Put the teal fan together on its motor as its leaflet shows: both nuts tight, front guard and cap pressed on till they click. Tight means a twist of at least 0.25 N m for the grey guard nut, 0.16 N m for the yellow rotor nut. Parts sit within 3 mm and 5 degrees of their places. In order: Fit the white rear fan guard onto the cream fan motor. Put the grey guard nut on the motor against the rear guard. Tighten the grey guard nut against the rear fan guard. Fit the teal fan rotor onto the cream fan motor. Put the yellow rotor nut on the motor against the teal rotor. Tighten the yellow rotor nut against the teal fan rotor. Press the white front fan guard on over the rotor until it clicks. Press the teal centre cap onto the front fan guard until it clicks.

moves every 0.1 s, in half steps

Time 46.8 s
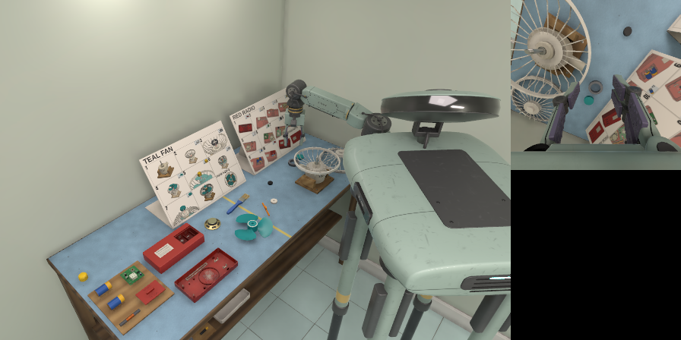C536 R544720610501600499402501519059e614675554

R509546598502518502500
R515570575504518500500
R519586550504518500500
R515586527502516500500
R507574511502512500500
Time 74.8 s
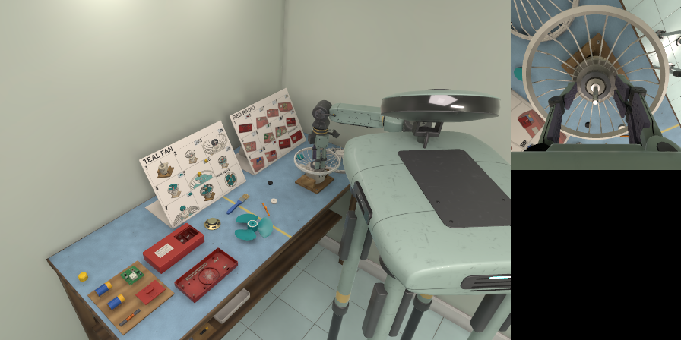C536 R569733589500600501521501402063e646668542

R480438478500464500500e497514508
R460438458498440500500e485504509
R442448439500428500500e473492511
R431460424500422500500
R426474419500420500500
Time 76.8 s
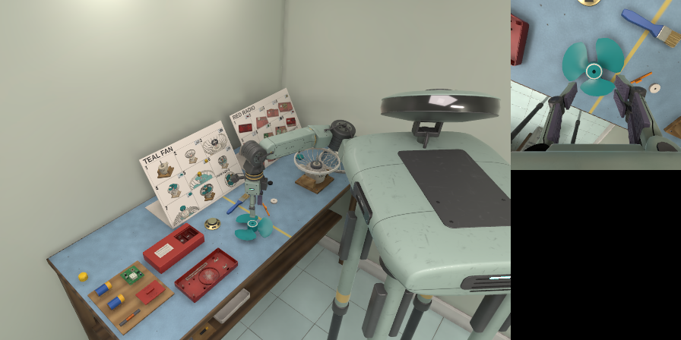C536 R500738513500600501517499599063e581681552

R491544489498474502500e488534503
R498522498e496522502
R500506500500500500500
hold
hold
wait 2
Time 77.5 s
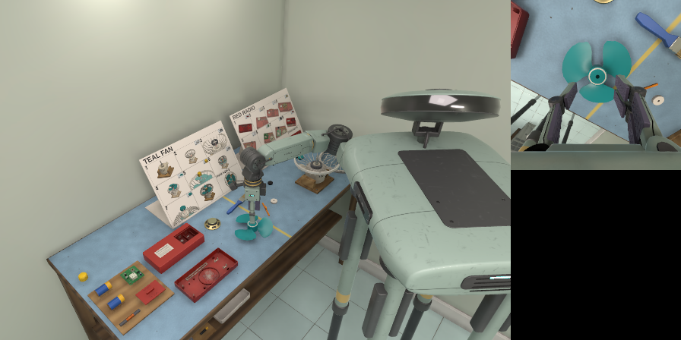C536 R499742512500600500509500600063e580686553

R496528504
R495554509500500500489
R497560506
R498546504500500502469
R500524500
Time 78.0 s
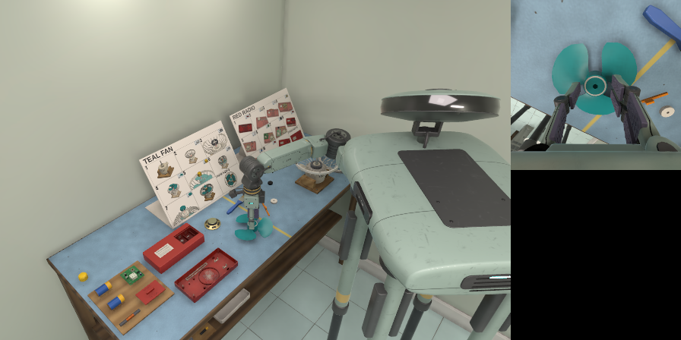C536 R498753514500600500509500600048e579691553

R502510500
hold
hold
R502476502
R507448505
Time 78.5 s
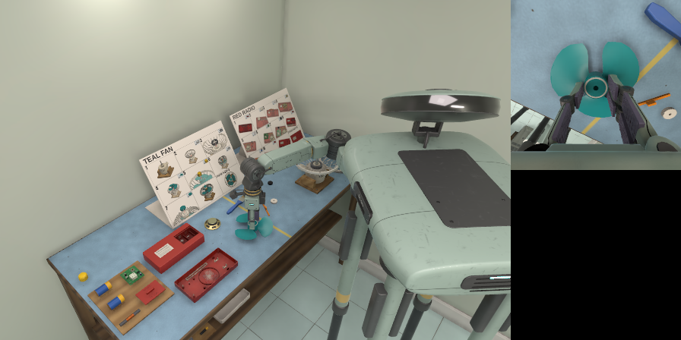C536 R498752514499600500509500600039e580691554

R525426526
R547416552
R563422570
R572434578
R576444583e589490506
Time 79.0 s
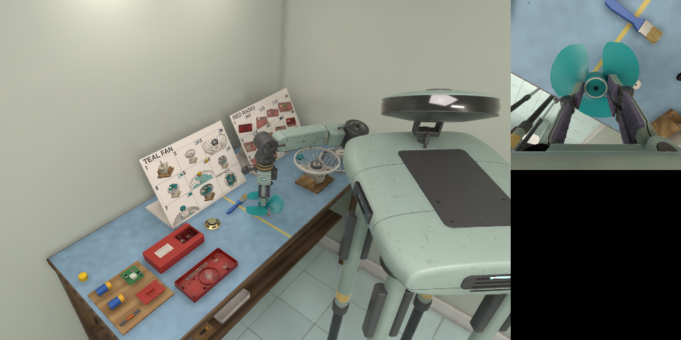C536 R509734526499600500510500600039e597682556

R580444587e592484499
R580448585e593458487
R578450585e587456482
R578454585
R580456585
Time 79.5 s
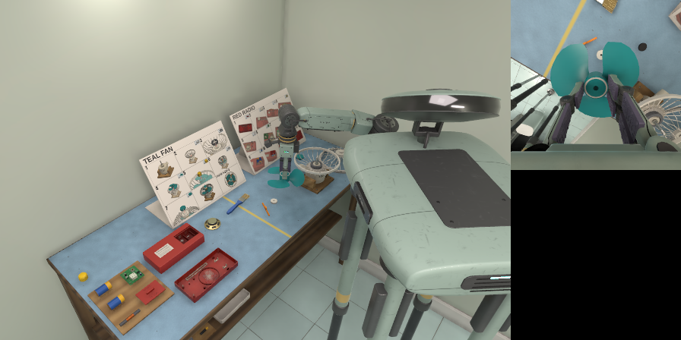C536 R533718551499600500509500600039e622675553

R582458585e570472473
R584460587e563466470
R585464589e556482475
R585472591
R587486590
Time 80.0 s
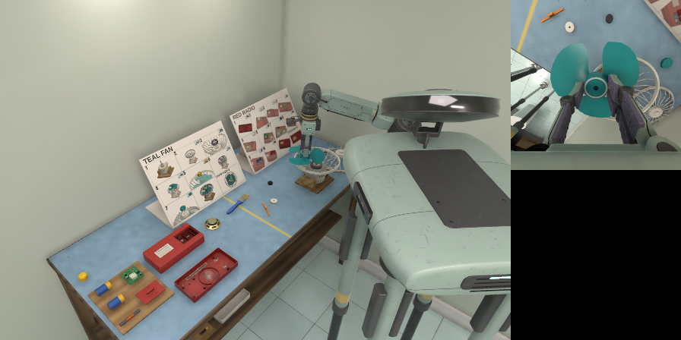C536 R556708575499600499509501600039e639671546

R582504585
R562530564e527512491
R536546541502500498500e521500490
R514538517e511494493
R504520504
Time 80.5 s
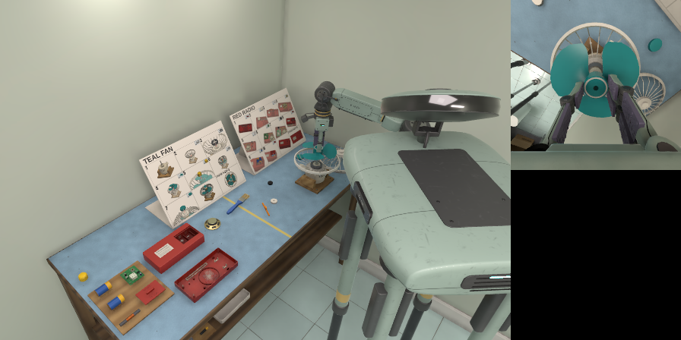C536 R570715589500600500509500600039e646672544

hold
R500502500
hold
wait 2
R498502500
R496506498
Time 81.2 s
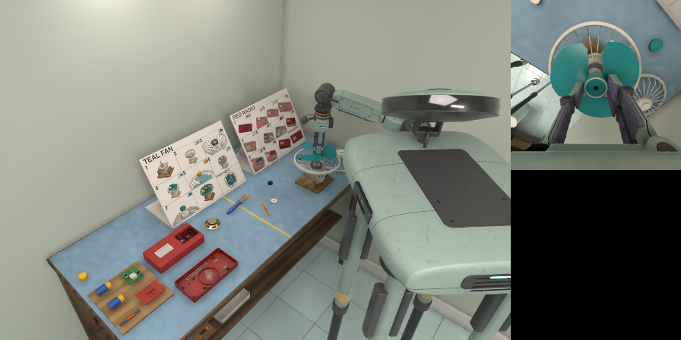C536 R570716589500600500509500600039e646673544

R496508496
R498506498
R500506500
R500506500
R500506500500506500500
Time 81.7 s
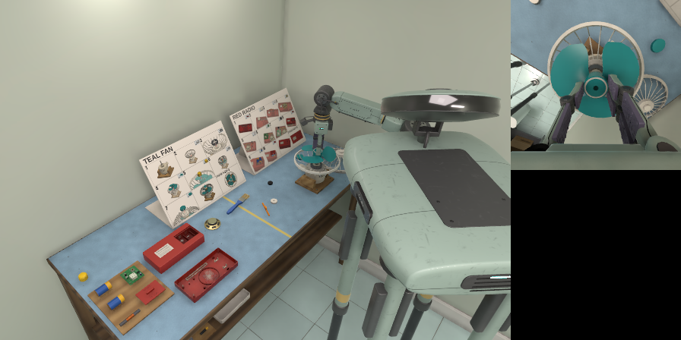C536 R569718589500600500509500600039e646674544

R500504498500514500500
R500506498500522500500
R500508500500524500500
R500510500500524500500
R500510500500524500500
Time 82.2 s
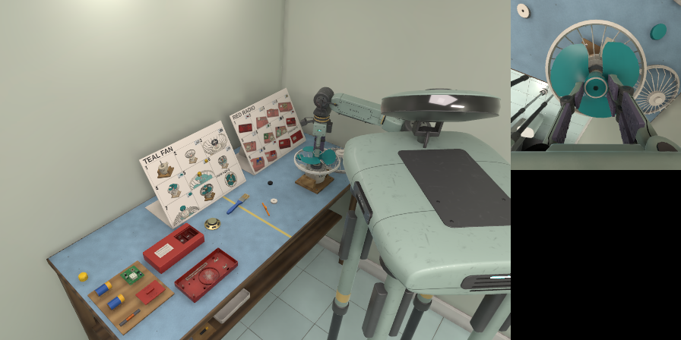C536 R569720589500600500530500595039e646673544

R500510500500524502500
R500512500500522502500
R500512500500522500500
R500510500500524500500
R498510500500520500500
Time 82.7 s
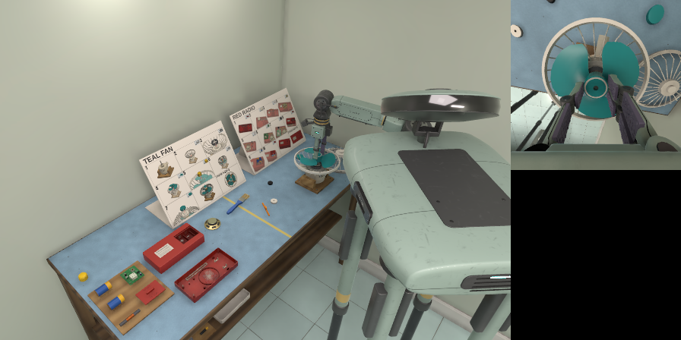C536 R569723589500600500550500586039e647673543

R498508500
R498510500
R500510500
R500510500
R500510500
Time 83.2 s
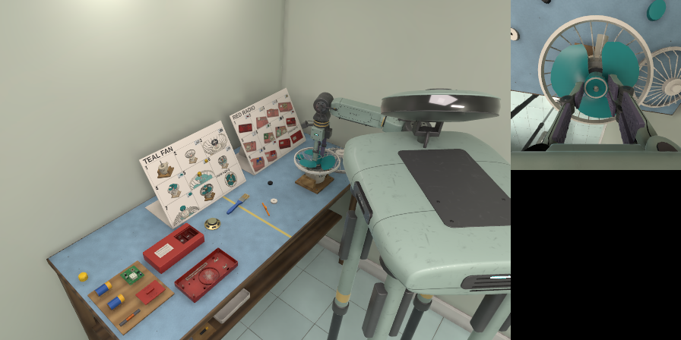C536 R569726589500600500552500586039e647674544

R498510500
R498510500
R498508498
R500504498
R500504498500500500490
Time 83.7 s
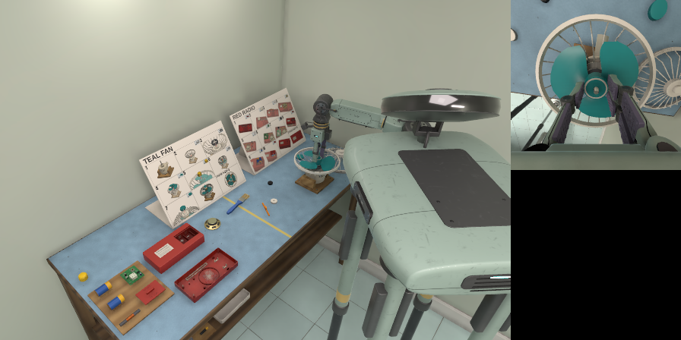C536 R569727589500600501552500586038e647675544

hold
hold
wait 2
R500504498498500500514
R500502498498500500512
hold
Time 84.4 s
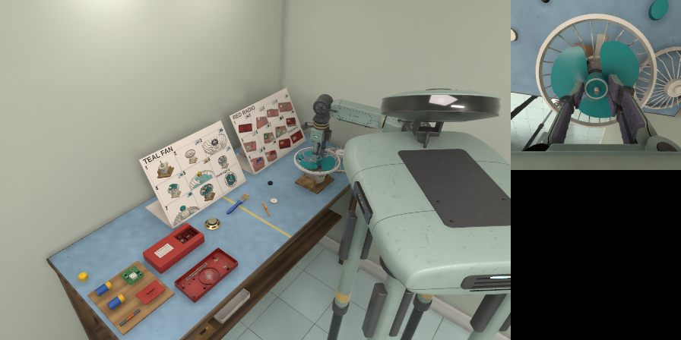C536 R569728589500600500552500585043e647675544

hold
hold
hold
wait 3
R500484502
R500466502500498500500
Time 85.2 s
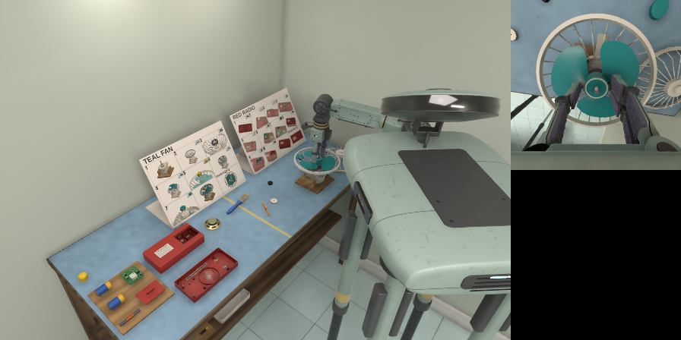C536 R569726589500600500552500585050e647674544

R498460498500490500500
R496466496500484500500
R496480498500488500500
R498494500
hold
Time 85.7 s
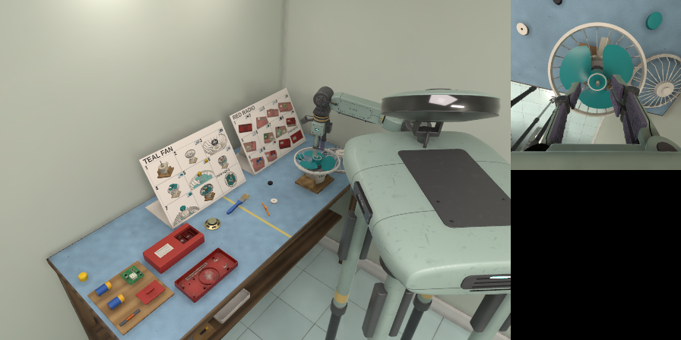C536 R568719589500600500544500590050e646672543

hold
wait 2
B500503504
B501508512
B501513522
B501518531
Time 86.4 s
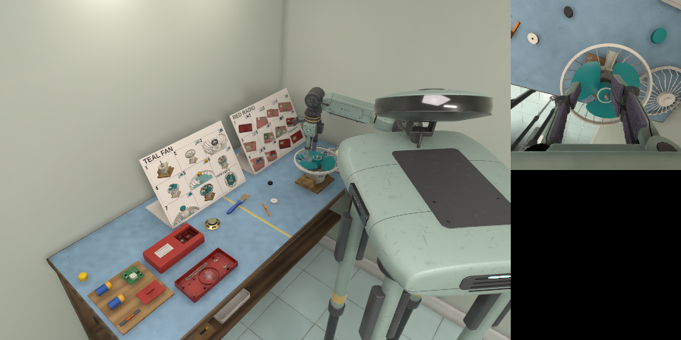C536 R556720587499600500540500592050e638672545

B501523538
B501528545
B501532551
B501536558
B500538563
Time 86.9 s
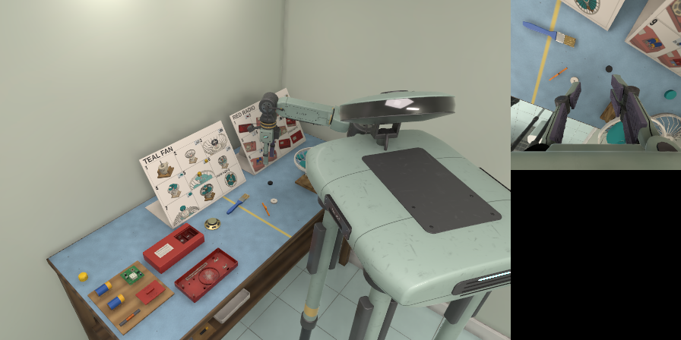C536 R514720575499600500525500597050e599672547

B500540567
B500542570
B501543570
B501542569
B501542569
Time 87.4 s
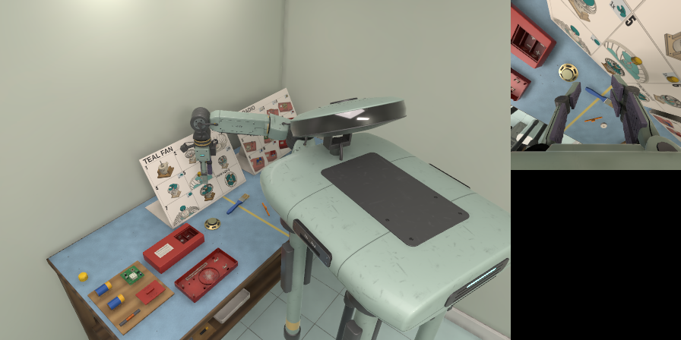C536 R447720539500600500496500600050e542672538

B500541567
B500539563
B501535558
B501532554
B501528547
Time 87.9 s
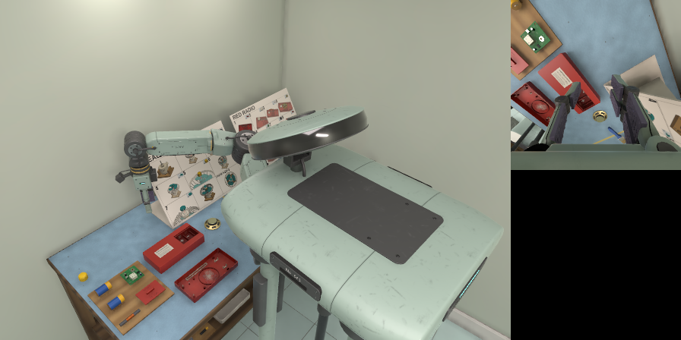C536 R402720498500600500474500597050e494672517

B501525540
B501520532
B501515525
B501509515
B500504506
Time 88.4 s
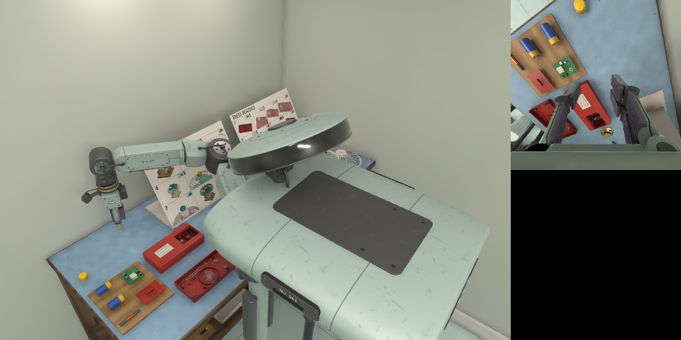C536 R386720477500600500465500594050e473672503

hold
hold
hold
hold
hold
hold
